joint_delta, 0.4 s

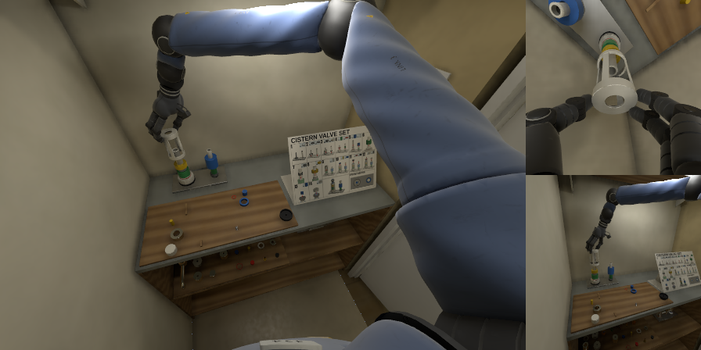R joints 106 10 -101 83 -60 9 29, 881 219 1114, 22 36 -91, -76 64 7, 58, tips 0 -41 176, 15 43 178, -15 36 177. Torso joints 721. Camera 139 -19 1540, 70 -14 -70, -19 -98 0

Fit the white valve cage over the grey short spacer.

R485502485507521483500485t500514498i500486498m500493499 T501
